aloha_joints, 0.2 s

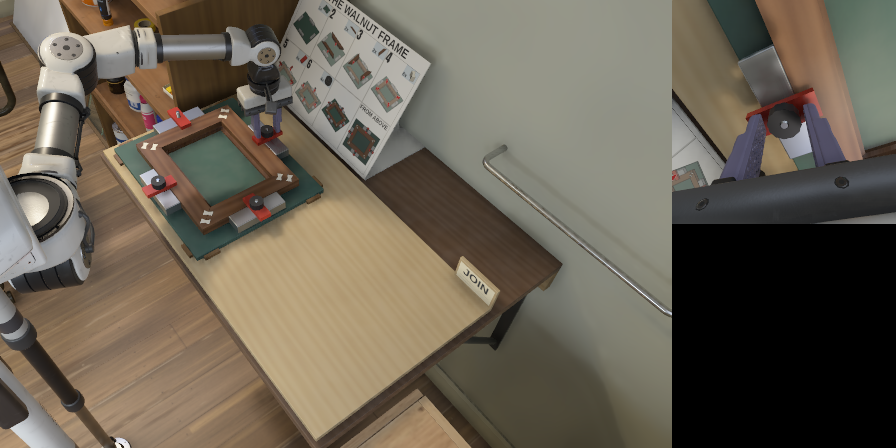R joints -67 103 101 85 76 80 -97, 761 250 75, 0 0 -100, -99 14 0, 37. Torso joints 686. Base. Camera 260 -658 1028, 39 49 -78, 82 -58 5
[-1.174, 1.795, 1.765, 1.483, 1.324, 1.401, -1.699, 0.34, 0.686, 0.000, 0.000, 0.000]

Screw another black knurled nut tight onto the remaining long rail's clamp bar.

[-1.173, 1.801, 1.772, 1.483, 1.317, 1.394, -1.810, 0.00, 0.686, 0.000, 0.000, 0.000]
